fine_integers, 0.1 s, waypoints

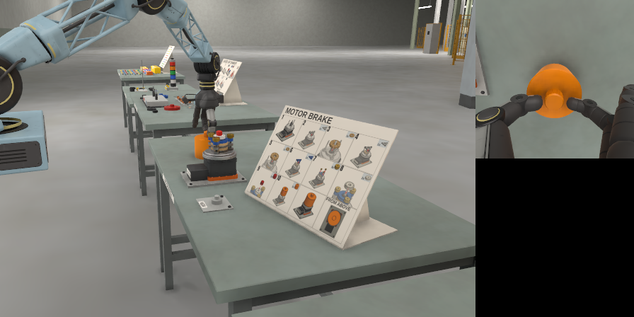R 764 451 96, 0 0 -100, 13 99 0, 40, tips 0 -33 158, 30 123 159, 0 30 160, -30 125 157. Base. Camera 186 -1097 472, 40 87 -28, 91 -42 0
76396,45053,9581,-2053,-31318,71,3969,0,-3257,15808,3034,12256,15895,0,3042,16021,-3034,12453,15720,0,0,0

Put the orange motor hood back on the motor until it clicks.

76423,45061,9607,-2055,-31320,61,3210,0,-2757,15808,3034,12456,15695,0,2542,16021,-3034,12468,15716,6,0,-1
